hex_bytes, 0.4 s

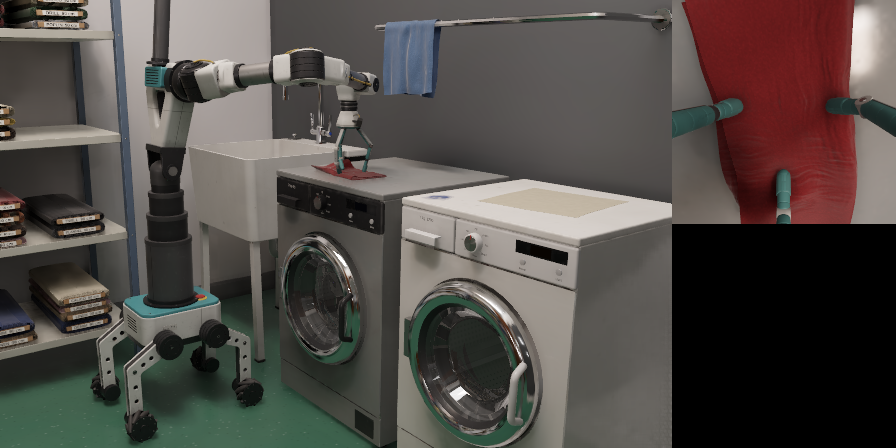R 45 376 2424, 0 100 0, -100 0 9, 92, tips 0 -52 199, 46 27 199, -45 25 200. Base. Camera 1242, 0 23 97, 100 0 0

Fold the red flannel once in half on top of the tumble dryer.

7B484A7F880080080076980080780D7F27F98087FC80C809800800800
